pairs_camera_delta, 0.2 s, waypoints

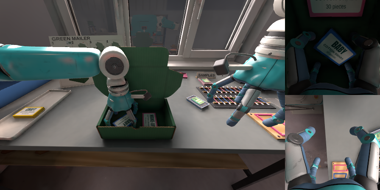R 235 35 239, 1 82 58, 72 -40 57, 97, tips 0 -55 123, 55 0 123, 0 55 123, -55 0 123. L -71 92 364, 0 82 57, 71 40 -58, 95, tips 0 54 123, 55 0 123, 0 -54 123, -55 0 123. Base. Head 0 35. Camera 1042, 0 -82 -57

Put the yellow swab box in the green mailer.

R: grip=+1 thumb thumb_x=+0 thumb_y=+0 thumb_z=+0 index index_x=+0 index_y=+0 index_z=+0 middle middle_x=+0 middle_y=+0 middle_z=+0 ring ring_x=+0 ring_y=+0 ring_z=+0 | L: position x=+0 y=-28 z=-20 grip=+1 thumb thumb_x=+0 thumb_y=+0 thumb_z=+0 index index_x=+0 index_y=+0 index_z=+0 middle middle_x=+0 middle_y=+0 middle_z=+0 ring ring_x=+0 ring_y=+0 ring_z=+0 | base forward=+0 left=+0 turn_left=+0.0
